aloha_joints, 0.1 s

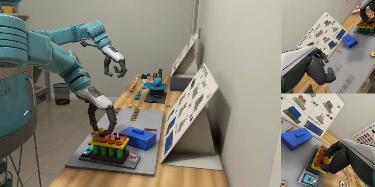R joints 113 19 -110 116 61 -87 118, 477 -66 112, 2 0 -100, 95 -30 2, 29, tips 15 25 124, 24 68 125, 6 69 125. L joints 124 75 -103 133 76 -68 47, 436 266 198, -1 0 -100, -97 25 1, 12, tips 18 -28 107, 18 -66 108, 6 -44 74. Torso joints 281. Camera 700 -760 442, -14 95 -28, 99 15 2
[2.157, 1.317, -1.791, 2.328, 1.333, -1.190, 0.829, 0.12, 0.018, -0.028, 0.107, 0.018, -0.066, 0.108, 0.006, -0.044, 0.074, 1.971, 0.331, -1.913, 2.029, 1.068, -1.525, 2.065, 0.30, 0.015, 0.025, 0.124, 0.024, 0.068, 0.125, 0.006, 0.069, 0.125, 0.281]

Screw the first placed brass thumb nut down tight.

[2.161, 1.317, -1.789, 2.329, 1.336, -1.193, 0.828, 0.12, 0.018, -0.028, 0.107, 0.018, -0.065, 0.108, 0.006, -0.044, 0.074, 2.010, 0.513, -1.958, 2.120, 0.971, -1.164, 1.605, 0.30, 0.015, 0.024, 0.124, 0.024, 0.068, 0.125, 0.006, 0.068, 0.125, 0.280]
